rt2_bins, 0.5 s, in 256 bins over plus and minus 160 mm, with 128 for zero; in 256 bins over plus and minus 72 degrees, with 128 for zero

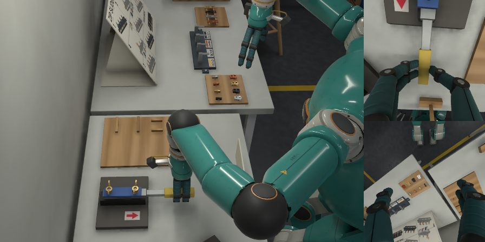R 368 -53 242, 0 0 -100, 0 100 0, 126, tips 0 -75 146, 12 74 147, -12 74 147. L 382 367 52, 0 0 -100, 52 -86 0, 16, tips 0 16 145, 12 -17 146, -12 -17 146. Camera 79 996 971, 32 -65 -69, -88 -47 3

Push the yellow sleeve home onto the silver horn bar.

0 128 128 128 128 128 128 0 128 128 128 128 128 128 128 128 128 132 131 128 128 128 128 252 128 128 128 128 128 128 128 128 128
